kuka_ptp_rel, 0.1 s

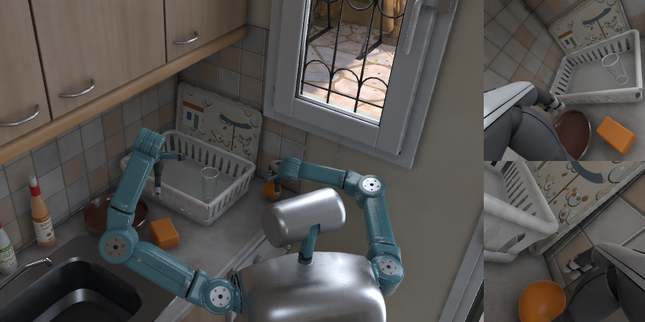R joints 119 18 -100 76 -120 65 -111, 715 -73 971, 21 0 -98, 98 -1 21, 93, tips 15 -7 124, 22 102 125, 4 101 125. L joints 148 61 -71 90 93 -115 30, 442 378 1240, 0 0 -100, -100 0 0, 96, tips 15 12 123, 21 -106 124, 4 -106 125. Torso joints 180. Camera -846 409 2208, 80 -18 -57, -19 -98 4

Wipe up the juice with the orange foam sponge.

R: PTP_REL {A1 1.89, A2 0.47, A3 0.86, A4 2.17, A5 1.21, A6 2.21, A7 0.50}
